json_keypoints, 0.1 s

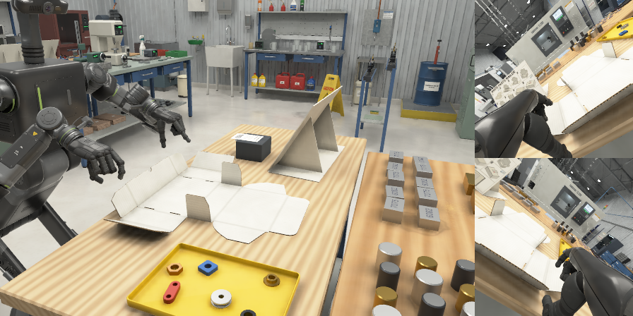R 429 -172 105, 33 1 -95, 95 2 33, 39, tips 15 10 116, 15 84 116, 6 43 75, -10 40 67, -21 39 60. L 423 185 106, 33 0 -95, -95 -1 -33, 67, tips 15 11 124, 15 -100 126, 6 -44 74, -10 -41 66, -21 -39 60. Base. Camera 1115 -910 538, -36 86 -36, 92 38 1
{"right": {"points": [389.7, -172.5, 218.5, 400.9, -172.4, 95.4, 456.9, -171.3, 114.7], "thumb": [15.4, 9.6, 115.7], "index": [14.9, 84.3, 116.4], "middle": [6.2, 43.5, 74.7], "ring": [-9.9, 40.2, 66.6], "little": [-20.8, 39.3, 59.8]}, "left": {"points": [383.5, 184.1, 219.2, 381.5, 184.0, 91.6, 463.9, 185.2, 120.0], "thumb": [15.0, 10.6, 123.5], "index": [14.9, -99.6, 125.5], "middle": [6.1, -43.6, 74.2], "ring": [-9.5, -40.7, 66.3], "little": [-20.9, -38.8, 59.7]}, "base": [0.0, 0.0, 0.000]}

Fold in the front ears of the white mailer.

{"right": {"points": [389.7, -172.5, 218.5, 400.9, -172.3, 95.4, 456.7, -171.3, 114.6], "thumb": [15.3, 9.5, 115.6], "index": [15.5, 84.2, 115.7], "middle": [6.0, 43.4, 74.2], "ring": [-9.8, 40.3, 66.2], "little": [-20.6, 39.5, 60.1]}, "left": {"points": [383.7, 184.1, 219.0, 380.5, 184.0, 90.9, 465.1, 185.3, 120.2], "thumb": [14.8, 10.7, 123.7], "index": [15.9, -104.6, 124.5], "middle": [6.1, -43.6, 78.2], "ring": [-9.5, -39.7, 67.3], "little": [-20.7, -38.7, 59.7]}, "base": [0.0, 0.1, 0.000]}
